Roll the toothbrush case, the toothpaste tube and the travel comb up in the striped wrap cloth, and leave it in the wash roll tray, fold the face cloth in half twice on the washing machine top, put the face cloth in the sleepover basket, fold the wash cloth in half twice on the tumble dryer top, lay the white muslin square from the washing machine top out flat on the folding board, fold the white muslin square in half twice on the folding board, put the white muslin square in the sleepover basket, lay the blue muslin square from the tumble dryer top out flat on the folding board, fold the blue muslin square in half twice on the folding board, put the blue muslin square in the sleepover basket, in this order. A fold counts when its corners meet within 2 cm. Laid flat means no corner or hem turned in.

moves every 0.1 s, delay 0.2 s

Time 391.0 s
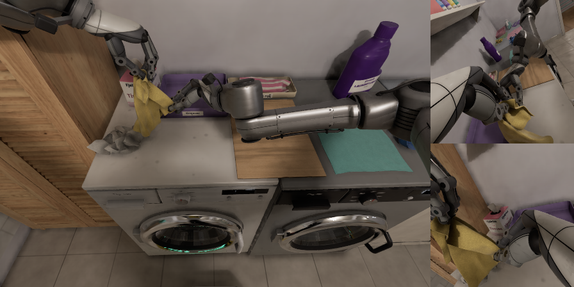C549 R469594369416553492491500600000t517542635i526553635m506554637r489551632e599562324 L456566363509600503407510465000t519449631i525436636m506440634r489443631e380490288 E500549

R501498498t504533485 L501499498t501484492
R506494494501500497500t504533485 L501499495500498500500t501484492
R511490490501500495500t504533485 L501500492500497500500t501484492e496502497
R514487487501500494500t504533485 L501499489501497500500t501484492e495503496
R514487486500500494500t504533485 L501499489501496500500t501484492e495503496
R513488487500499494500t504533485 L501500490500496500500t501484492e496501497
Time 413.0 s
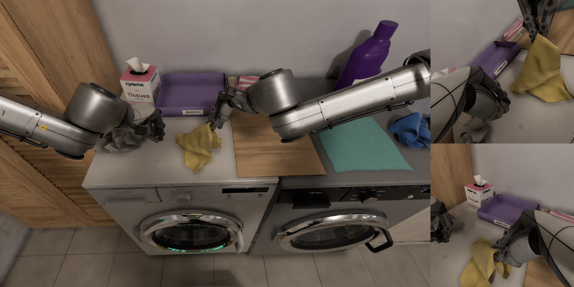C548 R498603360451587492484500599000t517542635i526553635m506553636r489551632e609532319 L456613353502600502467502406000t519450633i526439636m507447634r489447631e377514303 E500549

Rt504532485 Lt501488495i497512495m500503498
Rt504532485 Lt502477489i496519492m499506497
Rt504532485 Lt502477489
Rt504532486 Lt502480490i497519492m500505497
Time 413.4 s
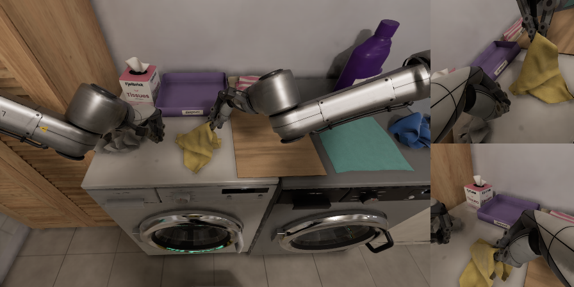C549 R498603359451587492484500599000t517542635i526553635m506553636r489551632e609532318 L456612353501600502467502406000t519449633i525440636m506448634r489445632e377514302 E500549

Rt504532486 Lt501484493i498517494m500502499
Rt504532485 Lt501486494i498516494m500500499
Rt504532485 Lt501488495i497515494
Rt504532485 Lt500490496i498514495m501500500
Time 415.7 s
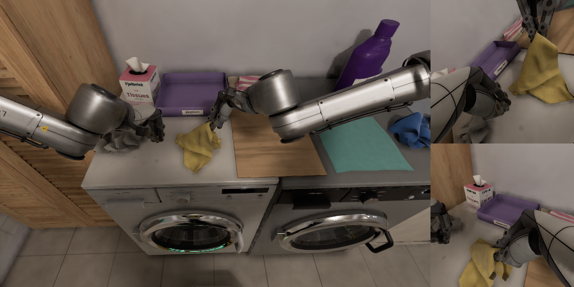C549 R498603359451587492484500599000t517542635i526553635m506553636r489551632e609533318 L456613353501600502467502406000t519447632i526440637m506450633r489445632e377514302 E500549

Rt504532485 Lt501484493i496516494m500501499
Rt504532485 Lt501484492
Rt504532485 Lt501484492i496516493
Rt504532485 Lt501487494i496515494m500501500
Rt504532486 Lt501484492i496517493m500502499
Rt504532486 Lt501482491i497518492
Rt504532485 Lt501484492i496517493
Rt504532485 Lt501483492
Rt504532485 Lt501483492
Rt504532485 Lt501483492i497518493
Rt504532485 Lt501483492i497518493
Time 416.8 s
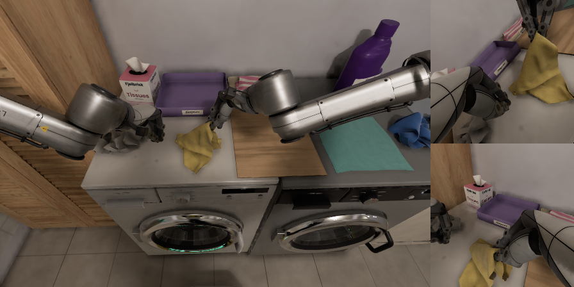C549 R498603359451587492484500599000t517542635i526553635m506553636r489551632e609533318 L456613353501600502467502406000t519447632i525440637m506450633r489445632e377514302 E500549

Rt504532486 Lt501485493i497517493
Rt504532486 Lt501486494i496515494m500501500
Rt504532485 Lt501486494
Rt504532485 Lt501487494
Rt504532485 Lt500491496i498513495m500499500
Rt504532485 Lt500491496
Rt504532485 Lt500490496i497513495m499500500
Rt504532486 Lt501487494i496514494
Rt504532486 Lt501487494m500501500
Rt504532485 Lt501486494i496515494
Rt504532485 Lt501485493i496516494m500502499
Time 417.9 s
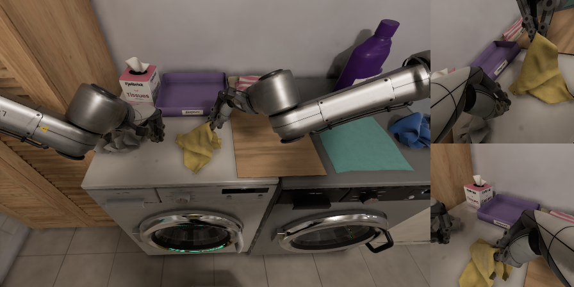C549 R498603359451587492484500599000t517542635i526553635m506554636r489551632e609533318 L456613353501600502467502406000t519447632i527440636m506450633r489445632e377514302 E500549

Rt504532485 Lt501487494i496515494m500501499
Rt504532485 Lt500490496i496514495m500500499
Rt504532485 Lt500490496
Rt504532486 Lt501488494i496515494m500501500
Rt504532486 Lt501488494m500501500
Rt504532485 Lt501488494i496515494
Rt504532485 Lt501487494i496515494
Rt504532485 Lt501485493i496516493m500501499
Rt504532485 Lt501485493
Rt504532485 Lt501484493
Rt504532486 Lt501483492i495517493m500502499
Rt504532486 Lt501484492i495517493
Rt504532485 Lt501487494i496515494m500501500
Rt504532485 Lt501487494
Rt504532485 Lt501488494
Rt504532485 Lt500489495i495514495
Rt504532485 Lt501489495
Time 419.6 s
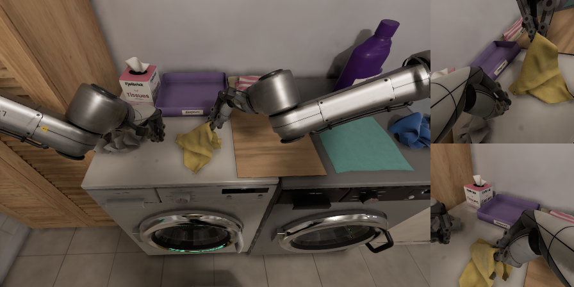C549 R498603359451587492484500599000t517542635i526553635m506553636r489551632e609533318 L456613353501600502467502406000t519446632i526439637m506450633r489445632e377514302 E500549

Rt504532486 Lt501487494i496515494
Rt504532486 Lt500489495i497515494
R502500500t504532485 L502499498t500490495i497514494m500499500
R505502504500501501500t504532485 L506498496t499498498i497508496m500496501r500497500
R508503508500501502500t504532485 L511498494499501500500t499505501i498505498m500494502r500498500
R510504510t504532485 L513497493t498513502i499500499m500491502r500494500
R511505511500500502500t504532485 L514497493499501501500t498511503i499501500m501492503r500497500
R510504510500500502500t504532485 L514497493t498512502i499498499m501491502r500495500
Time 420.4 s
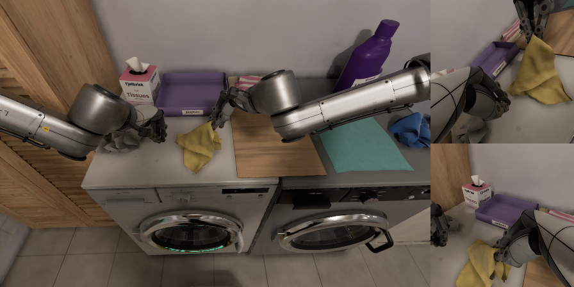C549 R500604361450586492484500599000t517542635i526553635m506553636r489551632e611534318 L458613352501600501467502406000t519448632i526439636m506449633r489443632e379513304 E500549

R510504510500501502500t504532485 L514498493500501501500t499505501i500498500r500498500
R509504510500501502500t504532485 L516501495500501500500t499505500i500495500m500494500r500495500
R509503510500501503500t504532485 L519504496t500502500i500498500m500498500r500499500
R509504511t504532485 L519506496t499504500i500496500m500496500r500496500e518504516
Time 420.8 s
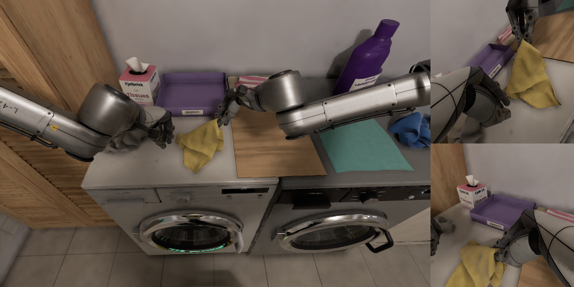C549 R504607366448585492485500599000t517542635i526553635m506553636r489551632e613536316 L464612349500600500466500406006t517460634i525439635m507439635r489438632e382512307 E500549

R509504511501500502500t504532485 L520507496t500502500i500498500m500499500r500498500
R509503510501500502500t504532485 L520507496t499505500i500495500m500495500r500495500
R510503510500501502500t504532485 L520507495t500502500i500498500m500498500r500498500
R510504510500501502500t504532485 L519507495t499504500i500496500m500495500r500496500
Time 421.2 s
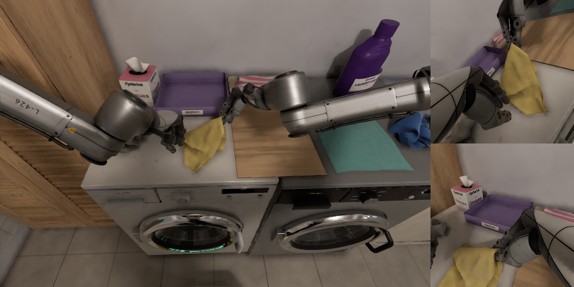C549 R507608371445583492485499599000t517542635i526553635m506553636r489551632e616539314 L472614348500600500465500406014t516464634i525434636m507435635r489434632e389514313 E500549

R508504509500501502500t504532485 L517505496t499506500i500494500m500494500r500494500
R504502505t504532485 L509502498t498509500i500491500m500491500r500491500
Rt504532485 Lt499509500i500491500m500491500r500491500
Rt504532485
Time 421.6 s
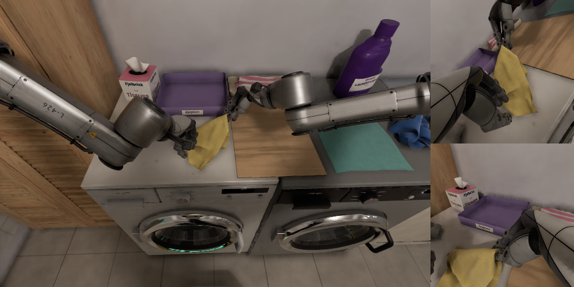C549 R511610376443582493486499599000t517542635i526553635m506553636r489551632e617542313 L480617346500600500465500406024t515469634i525430635m507429635r489429632e396518319 E500549

Rt504532485
R500499499t504532485 L500500499
Rt504532485
Rt504532485 Lm500501500
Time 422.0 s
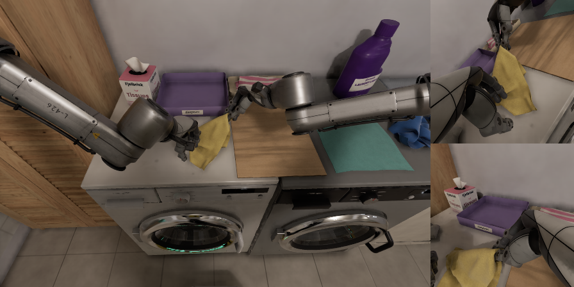C549 R511610376442581493486499599000t517542635i526553635m506553636r489551632e618542313 L481617346501600500465500406041t514478634i525421635m507420635r489420632e397518319 E500549

R500500498t504532485 L505502500500496500500e511500506
R499501497t504532485 L511507501500490500500t500499500i500501500r500501500e523505513
R500502496500499500500t504532485 L515510503500486501500
R500502496t504532485 L516511503500485500500
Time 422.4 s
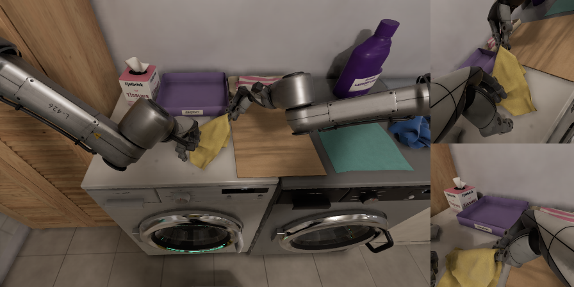C549 R511611376442581493486499599000t517542635i526553635m506553636r489551632e618542313 L481618346501600500467500406041t514478634i525421635m507421635r489420632e399518320 E500549

R500502497t504532485 L515512502500486500500
R499502496t504532485 L513514502500488500500
R499502496499500500500t504532485 L510517501500492500500e522515510
R499502496t504532485e498498502 L507520501
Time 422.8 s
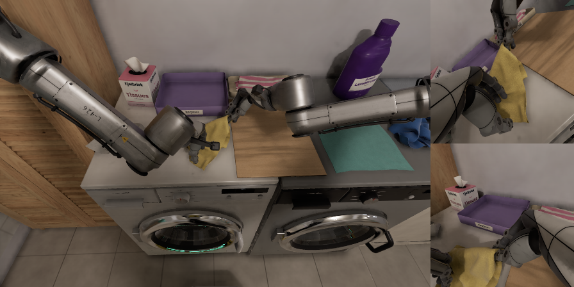C549 R511612375442581492486499599000t517542635i526553635m506553636r489551632e618543313 L487623348501600499487499401039t514477634i525422635m507421635r489421632e410523326 E500549

R499501497t504532485 L503515500
R499500498t504532485 L500507499
Rt504532485
Rt504532485
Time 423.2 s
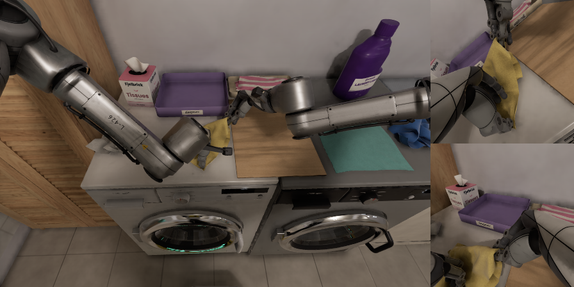C549 R511613374442581492486500599000t517542635i526553635m506553636r489551632e617543313 L491631349500600499495499400039t514477634i525422635m507421635r489421632e417529330 E500549

Rt504532485
Rt504532485
Rt504532485
Rt504532485 L498499500
Rt504532485
Rt504532485 L499499499
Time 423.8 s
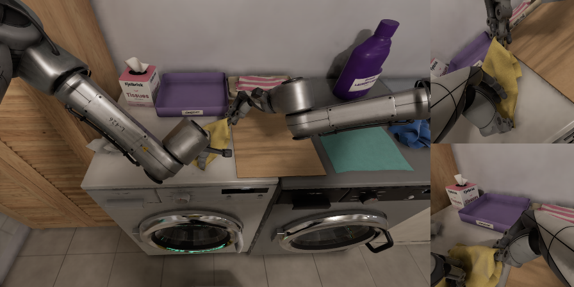C549 R511613374442581492486500599000t517542635i526553635m506553636r489551632e618544313 L491631349501600499494499400039t514477634i525422635m507421635r489421632e416530330 E500549

Rt504532485
Rt504532485
Rt504532485
Rt504532485 L499500499
Rt504532485 L499502499
Rt504532485 L499503499
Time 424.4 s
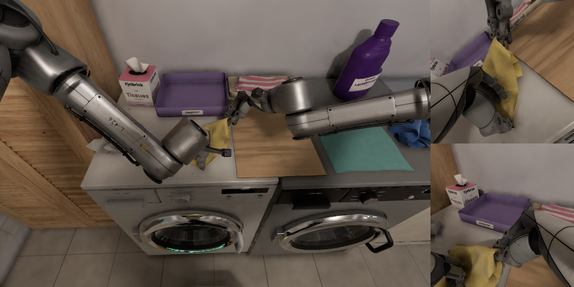C549 R511613374442581492486500599000t517542635i526553635m506553636r489551632e618544313 L490631349501600499494499400039t514477634i525422635m507421635r489421632e416530330 E500549

Rt504532485 L500504499
Rt504532485 L500504499
Rt504532485
Rt504532485 Lm500501500
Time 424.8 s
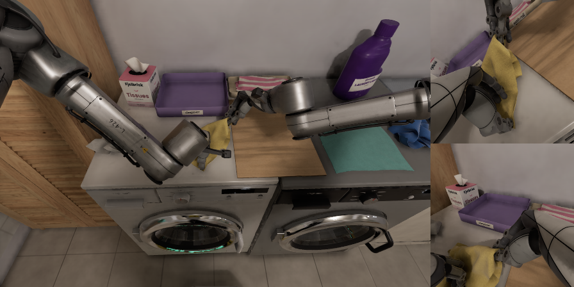C549 R511613374442581492486500599000t517542635i526553635m506553636r489551632e618544313 L490632349501600500494500400039t514477634i525422635m507421635r489421632e416531330 E500549

Rt504532485
Rt504532485
Rt504532485 Lm499500501
Rt504532485 Lt500499500
Rt504532485
Rt504532485 L499503498
Rt504532485
Rt504532485
Rt504532485
Rt504532485 Lt500498500i500502500m500501500r500503500
Rt504532485 L499502497t500495499r500506500
Rt504532485 L499503496t501488498i500506499m500503499r500506500
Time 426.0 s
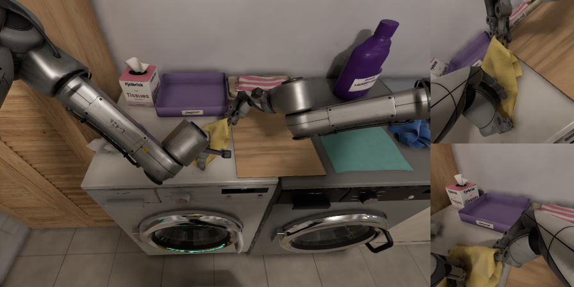C549 R511613374442581492486500599000t517542635i526553635m506553636r489551632e618544313 L490632349501600500494500400039t514477634i525422635m506422635r489421632e416531330 E500549

Rt504532485 L499503496t502479495i499511498m500506499r500504500
Rt504532485 L499502496t502475492i499515496m500508498r500503500
Rt504532485 L499502496t501481493i499512497m500508498r500503500
Rt504532485 L499502495t500489496i499508498m500506499r500504500
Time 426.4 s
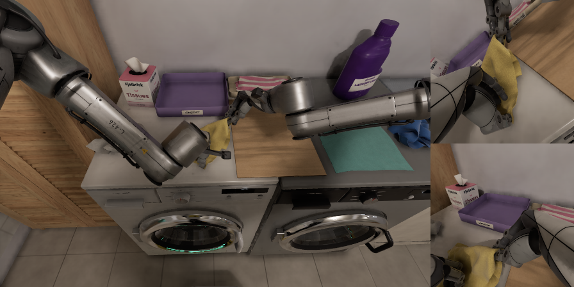C549 R511613374442581492486500599000t517542635i526553635m506553636r489551632e618544313 L490632348501600500494500400022t516465632i524428634m506426634r489427632e416531330 E500549

Rt504532485 Lt498496500m500504500r500504500
Rt504532485 L499502496t499496499i500505499m500504500r500504500
Rt504532485 L499502496t499496499i500506499m500504500r500504500
Rt504532485 L499502495t499495499i500506499r500504500
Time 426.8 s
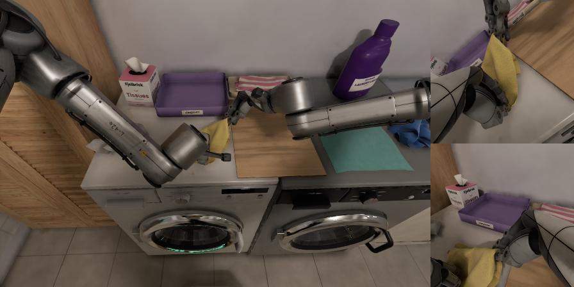C549 R511613374442581492486500599000t517542635i526553635m506553636r489551632e618544313 L490633347501600500494500400000t519449627i523438632m506434633r489432632e416532330 E500549

Rt504532485 Lt499496499m500503500r500503500
Rt504532485 L499503496t499492497i499508498m500504499r500503500
Rt504532485 L499503495t499492497r500503500
Rt504532485 L499503495t500490496i499510497m500504499
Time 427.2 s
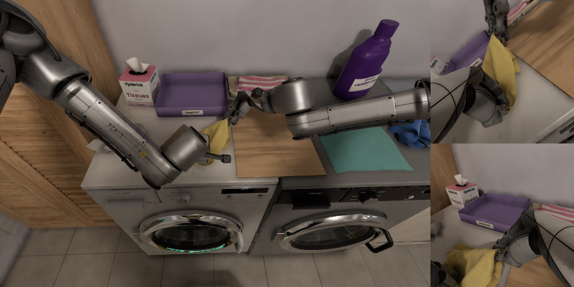C549 R511613374442581492486500599000t517542635i526553635m506553636r489551632e618544313 L490633346501600500494500400000t519449629i524439633m506438633r489437632e416532330 E500549

Rt504532485 L499503496t500489495m500504499r500502500
Rt504532485 L499503495t500488495i498511496m500504499
Rt504532485 L499503495t500488495m500504499r500502500
Rt504532485 L499503496t500488495m500504499
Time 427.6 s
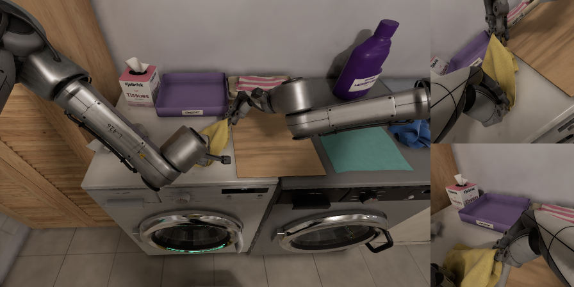C549 R511613374442581492486500599000t517542635i526553635m506553636r489551632e618544313 L490633345501600500494500400000t519448629i525440634m506440633r489440632e416532330 E500549

Rt504532485 L499503497t500488495i498512496
Rt504532485 Lt500488494m500505498
Rt504532485 Lt500487494i498513495r500501500
Rt504532485 Lt500487494
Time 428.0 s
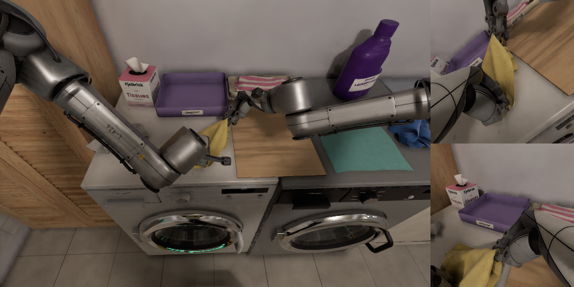C549 R511613374442581492486500599000t517542635i526553635m506553636r489551632e618544313 L490633344501600500494500400000t519448629i524439634m506441633r489442632e416533330 E500549

Rt504532485 L499503498t500487494
Rt504532485 Lt500487494r500501500
Rt504532485 Lt500487494
Rt504532485 Lt500487494i499514495
Rt504532485 Lt500487494
Rt504532485 Lt500487494
Rt504532485 Lt501486493m500506498r500501500
Rt504532485 Lt501486493
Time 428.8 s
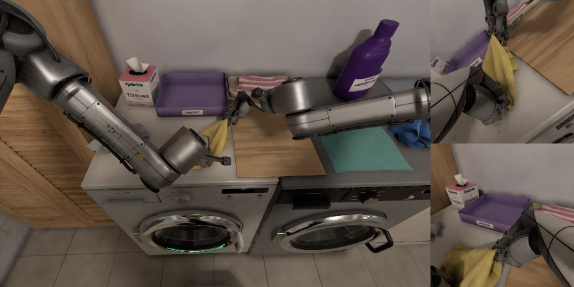C549 R511613374442581492486500599000t517542635i526553635m506553636r489551632e618544313 L490632344501600500494500400000t519448630i526440635m506441633r489443632e416532330 E500549

Rt504532485 L499499500500501500500t501486493
Rt504532485 L494494502500505501500t501486494
Rt504532485 L490489504500509501500t501486493i496514494
Rt504532485 L488485506499511500500t500486494m500503499r500501500
Rt504532485 L487483507499511500500t500486494
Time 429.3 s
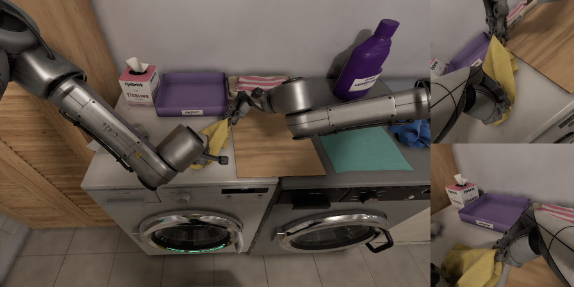C549 R511613374442581491486500599000t517542635i526553635m506553636r489551632e617544313 L489631345500600500490500401000t519446630i526440635m506445632r489444632e414531329 E500549

Rt504532485 L487482508500511500500t500486493
Rt504532485 L500500499500500500500t498511505i501501500m500496503r500502500
Rt504532485 Lt498508505i501505500m500500503r500500499
Rt504532485 Li500505500
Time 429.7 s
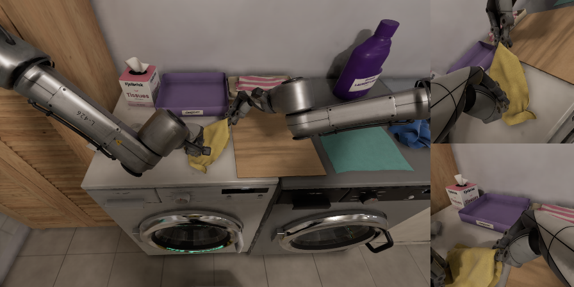C549 R511613374442581492486500599000t517542635i526553635m506553636r489551632e618544313 L484625348500600500475499403000t519446630i524438635m506445633r489445632e405524325 E500549

Rt504532485 Li499506499r500499500
Rt504532485 Lt501492497i499506498m500503499
Rt504532485 Lt501487495i499507497m500504498
Rt504532485 Lt502482493i498510496m500505497
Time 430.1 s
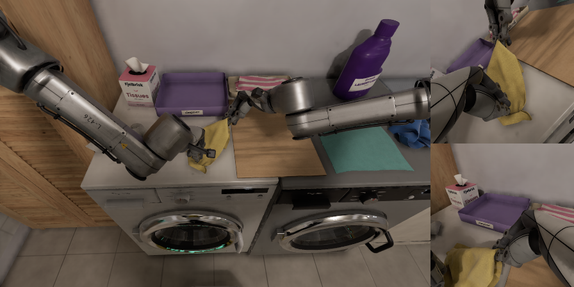C549 R511613374442581491486500599000t517542635i526553635m506553636r489551632e618544313 L486627347500600499480499402000t518454635i525442636m506445636r489445631e407526326 E500549

Rt504532485 Lt502480491i497512495m500506497
Rt504532485 Lt502479491i497513495
Rt504532485 Lt502481491i497512495
Rt504532485 Lt502483492i497512495m499505497
Rt504532485 Lt501485493i497511495m499504497
Rt504532485 Lt502481491i497513494m499505497
Rt504532485 Lt503475488i497516493m500506497
Rt504532485 Lt503475488
Rt504532485 L500499498501501500500t502480490i496513494m500503498r500498500
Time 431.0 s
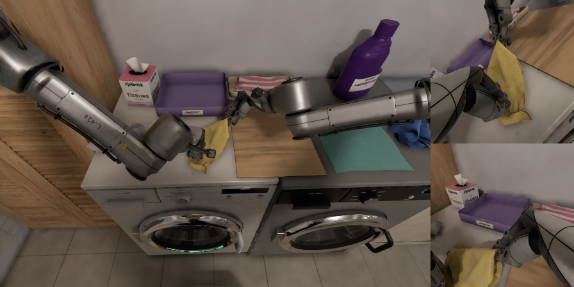C549 R511613374442581492486500599000t517542635i526553635m506553636r489551632e618544313 L486627347500600499480499402000t518451633i525442635m506447634r489445631e407527326 E500549

Rt504532485 L501499498501504499500t498500498i497500498m500492501r500491500
Rt504532485 L501499498502506499500t496520501i498484500m500479502r500479501
Rt504532485 L501499498502507499500t496524502i500484500m500476502r500483500
Rt504532485 L501498497502507499500t496525502i500482501m500485501r500491499e496500498
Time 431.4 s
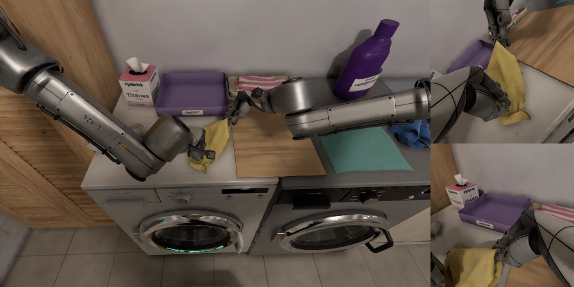C549 R511613374442581492486500599000t517542635i526553635m506553636r489551632e618544313 L486627347500600500477500403000t519449632i526441635m506446634r489442631e406527326 E500549

Rt504532485 L501498498502506499500m500491500r500493499
Rt504532485 L501498498502506499500t499507500
Rt504532485 L501499498502507499500
Rt504532485 L502503497501506499500
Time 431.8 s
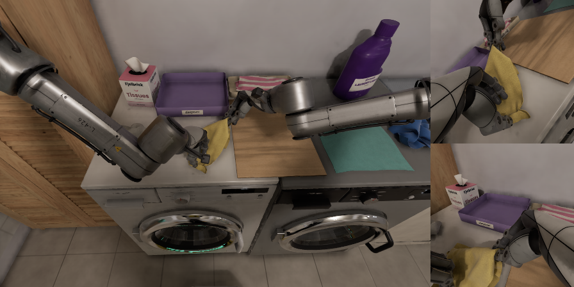C549 R511613374442581492486500599000t517542635i526553635m506553636r489551632e618543313 L487626346501600503468503405037t514476634i525421636m506424636r489424631e404527325 E500549

Rt504532485 L503511497
Rt504532485 L503513497
Rt504532485 L502507498
Rt504532485
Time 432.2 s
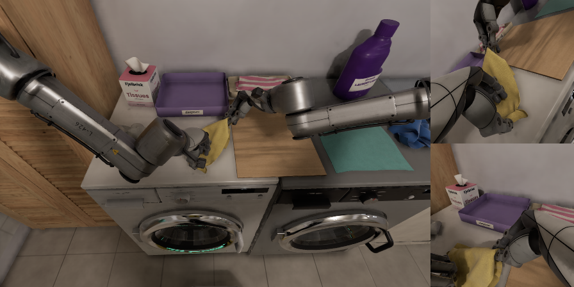C549 R511613374442581492486500599000t517542635i526553635m506553636r489551632e618543313 L488628346503600504461505408041t514478634i525420636m506421636r489420631e403530325 E500549

Rt504532485
Rt504532485
Rt504532485 L500501499
Rt504532485 L500503499
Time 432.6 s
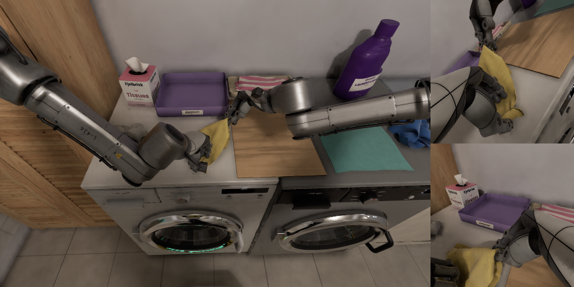C549 R511613374442581492486500599000t517542635i526553635m506553636r489551632e618543313 L489630345503600504461505408041t514478634i525420636m506421636r489420631e403532326 E500549

Rt504532485 L500504499
Rt504532485 L499504499
Rt504532485 L499504499
Rt504532485 L499504499
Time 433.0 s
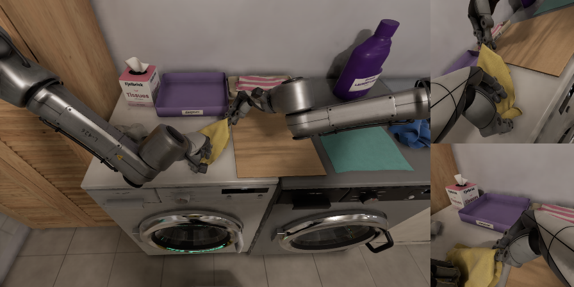C549 R511613374442581492486500599000t517542635i526553635m506553636r489551632e618543313 L489632345503600504461505408042t514478634i525420636m506421636r489420631e403533326 E500549

Rt504532485
Rt504532485
Rt504532485 L500503500
Rt504532485
